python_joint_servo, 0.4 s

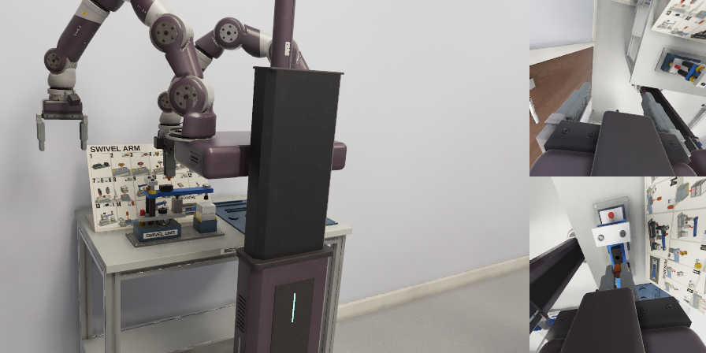R joints -56 34 28 84 -1 34 -33, 298 162 213, 0 -2 -100, 100 -1 0, 13. L joints 54 20 11 114 -1 34 -53, 268 475 312, 0 1 -100, 0 -100 -1, 94. Torso joints 855. Base. Camera -1060 650 551, 83 -52 -23, -51 -86 7
right.servo_j([-0.979, 0.601, 0.495, 1.469, -0.018, 0.588, -0.570])
right.gripper.move(0.013)
left.servo_j([0.936, 0.353, 0.193, 1.988, -0.011, 0.602, -0.928])
left.gripper.move(0.094)
torso.move(0.855)
base.move(0.000, 0.000, 0.000)

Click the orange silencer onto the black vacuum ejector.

right.servo_j([-0.985, 0.641, 0.492, 1.434, -0.013, 0.578, -0.569])
right.gripper.move(0.007)
left.servo_j([0.937, 0.353, 0.193, 1.987, -0.010, 0.603, -0.929])
